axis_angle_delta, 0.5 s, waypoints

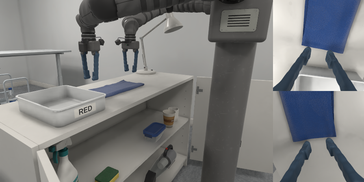R 526 -138 871, 0 0 -100, 97 -24 0, 40. L 604 148 872, 0 0 -100, -97 25 0, 40. Camera 84 878 1035, 36 -90 -26, -93 -37 0

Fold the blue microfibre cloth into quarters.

right position: 4.5 -4.6 7.3; rotation: -0.05 0.99 -0.13 0.2
left position: -0.7 -0.1 -0.2; rotation: 0.00 0.01 -1.00 30.8; gripper: 3.4
